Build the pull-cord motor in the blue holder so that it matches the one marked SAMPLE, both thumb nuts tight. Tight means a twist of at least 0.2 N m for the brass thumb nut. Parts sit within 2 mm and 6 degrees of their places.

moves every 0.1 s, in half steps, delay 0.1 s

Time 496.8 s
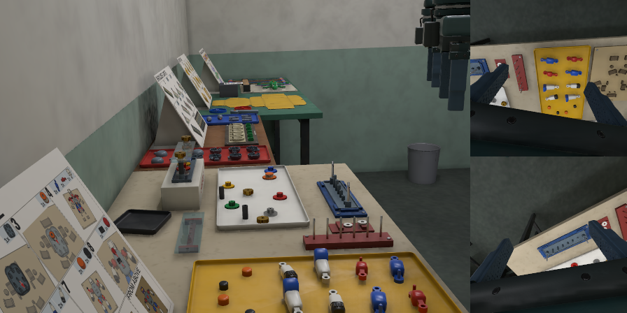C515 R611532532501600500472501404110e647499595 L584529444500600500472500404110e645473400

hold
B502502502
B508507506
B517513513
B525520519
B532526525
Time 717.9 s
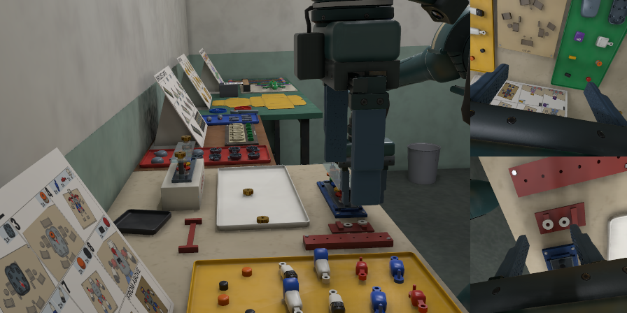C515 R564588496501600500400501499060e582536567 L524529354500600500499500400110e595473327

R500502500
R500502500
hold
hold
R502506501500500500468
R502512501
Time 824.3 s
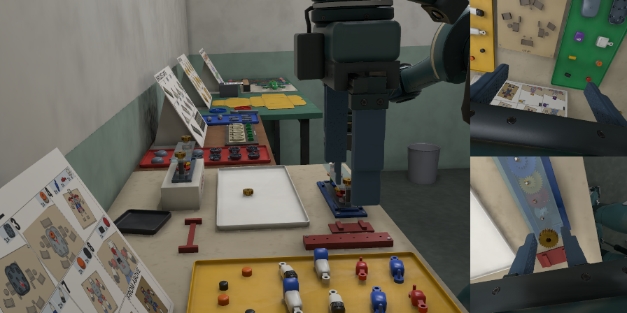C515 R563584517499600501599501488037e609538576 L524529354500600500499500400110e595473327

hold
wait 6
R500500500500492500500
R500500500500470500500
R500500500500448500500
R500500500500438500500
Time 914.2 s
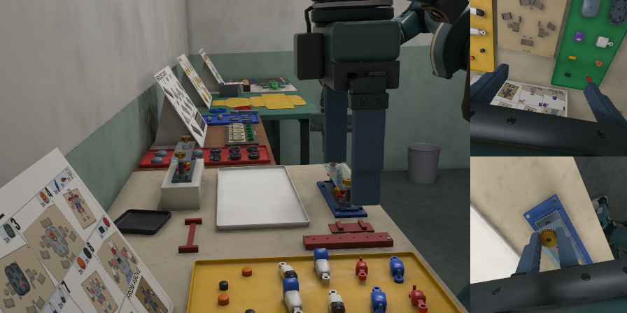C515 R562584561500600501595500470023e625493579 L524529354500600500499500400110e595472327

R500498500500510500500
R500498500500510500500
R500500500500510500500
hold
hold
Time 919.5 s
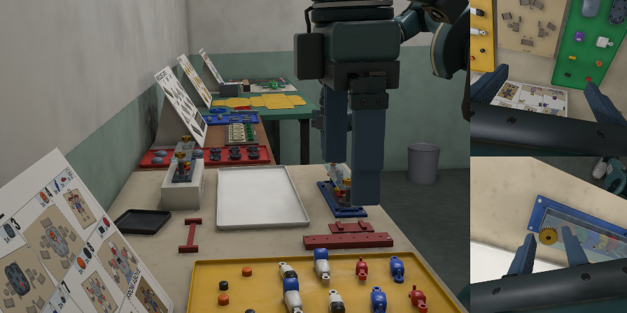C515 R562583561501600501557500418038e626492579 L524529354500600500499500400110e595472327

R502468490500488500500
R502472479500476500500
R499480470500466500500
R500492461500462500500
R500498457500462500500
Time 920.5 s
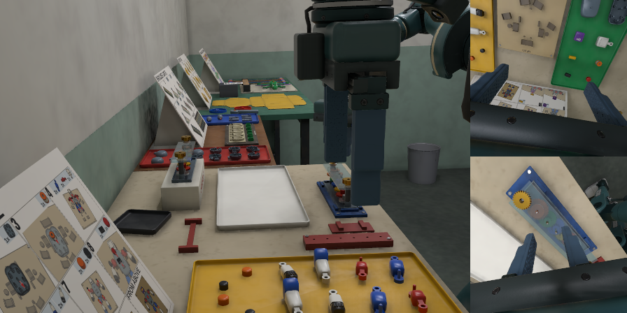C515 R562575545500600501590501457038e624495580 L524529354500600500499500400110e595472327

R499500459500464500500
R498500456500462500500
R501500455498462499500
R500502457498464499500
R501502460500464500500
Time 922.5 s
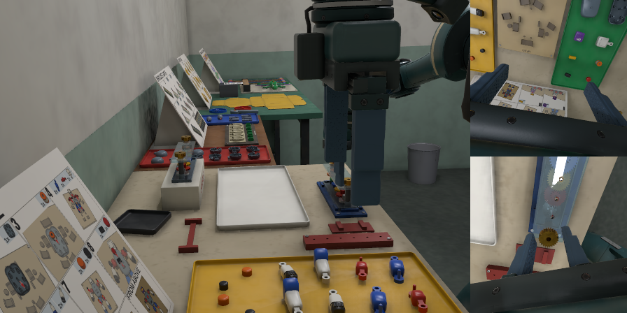C515 R563584517499600501591501542038e608535577 L524529354500600500499500400110e595472327

R500502500
hold
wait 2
R502500501500500500462
hold
hold
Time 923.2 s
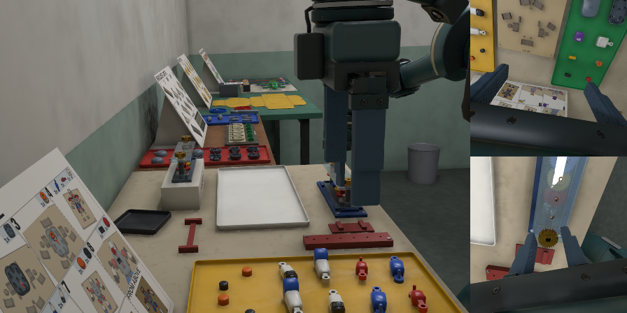C515 R563585518499600501591501542031e608535577 L524529354500600500499500400110e595472327

hold
R500500500
hold
hold
hold
R500500500500504500500
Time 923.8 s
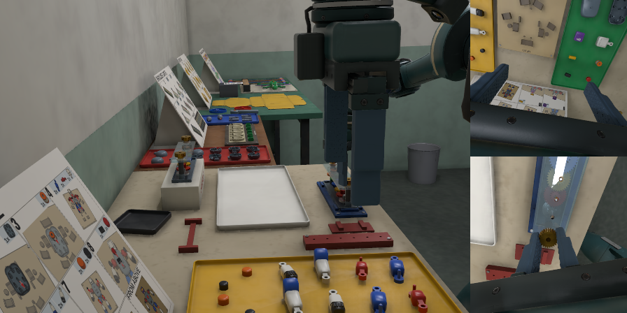C515 R563585517499600501591501542023e608534577 L524529354500600500499500400110e595472327

R500500500500508500500
R500500500500510500500
R501500498500510500500
R500500500500512500500
R500498500500512500500
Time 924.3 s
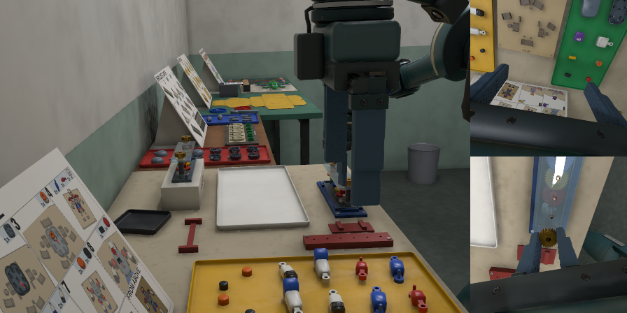C515 R563585517499600501593501537023e608535577 L524529354500600500499500400110e595472327

R500500500501510498500
R500500500501510498500
hold
hold
R500500500500502500519
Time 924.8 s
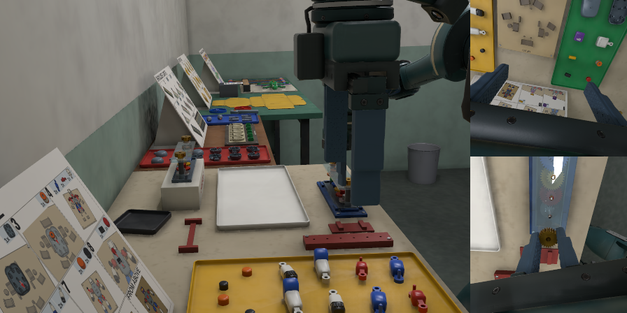C515 R563585517500600501595500531023e608535577 L524529354500600500499500400110e595472327

hold
hold
hold
hold
hold
R501490498
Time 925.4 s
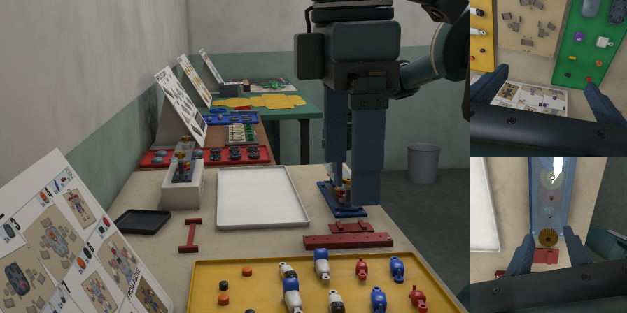C515 R563585517500600501595500530042e608535577 L524529354500600500499500400110e595472327

R501476498
R500460500e492484503
R499448502
R501442513
R503440529
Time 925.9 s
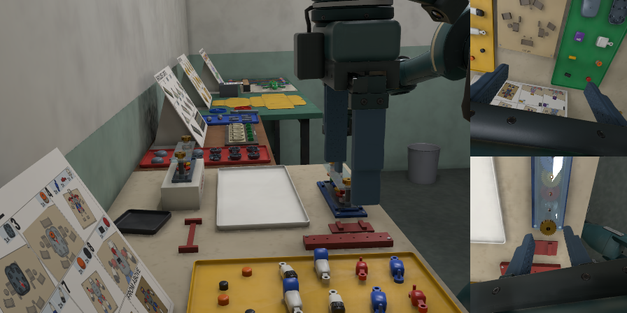C515 R563575517499600501595500530042e606533577 L524529354500600500499500400110e595472327

R506454550
R509470564
R513480572
R512484573e573352488
R509484575e565386476
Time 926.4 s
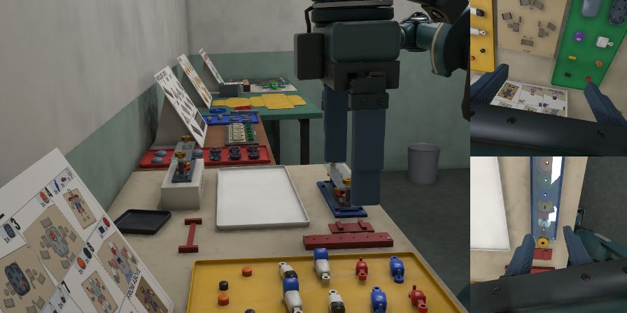C515 R565565533500600501595500530042e620506581 L524529354500600500499500400110e595472327

R508484576e558418473
R509486575e548442476
R509486575e540460481
R509488575
R512486573
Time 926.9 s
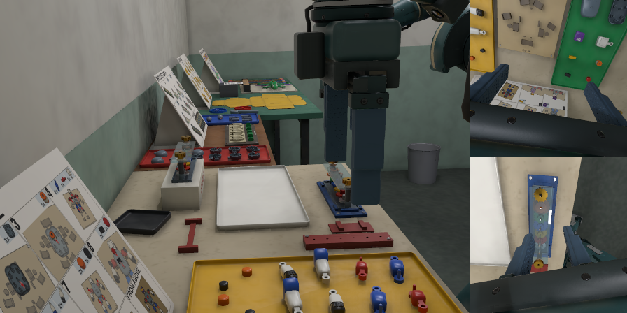C515 R567561553499600501595500530042e634484575 L524529354500600500499500400110e595472327

R512484573
R512482573
R510484573
R506486571
R506486567
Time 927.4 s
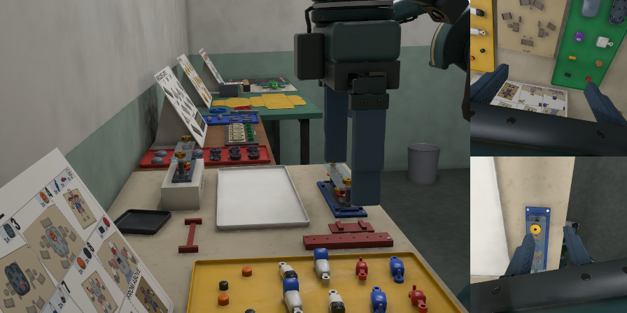C515 R570557573499600500595500530042e640480572 L524529354500600500499500400110e595472327

R507486563
R507488554
R506494543
R504498527
R501498513
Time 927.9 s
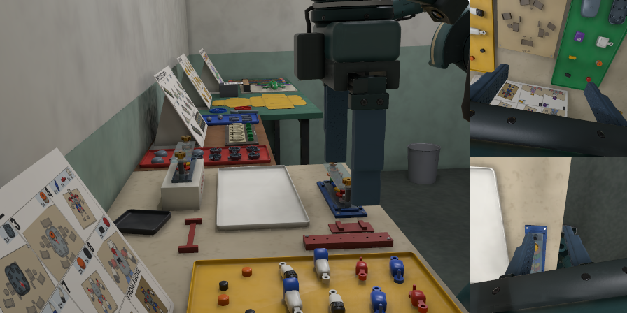C515 R572554588500600501595500530042e641480572 L524529354500600500499500400110e595472327

R500498504
R501498503
R501500503
R499500502
R499500502
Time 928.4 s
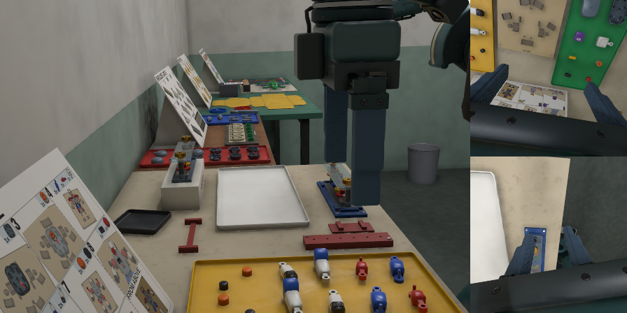C515 R572554589500600501595500530042e641480572 L524529354500600500499500400110e595472327

hold
hold
hold
hold
hold
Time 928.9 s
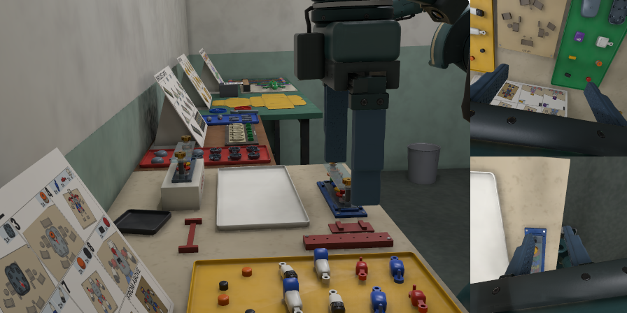C515 R572554589500600501595500530042e641480572 L524529354500600500499500400110e595472327

hold
hold
hold
hold
hold
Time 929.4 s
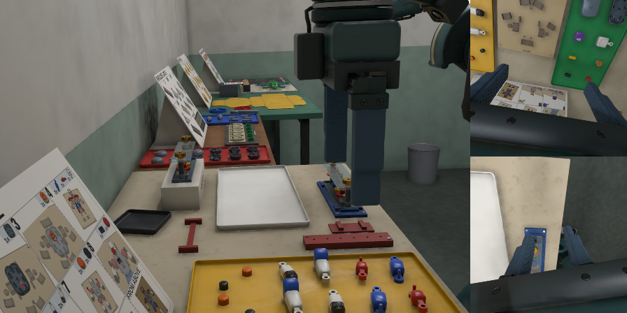C515 R572554589500600501595500530042e641480572 L524529354500600500499500400110e595472327

done
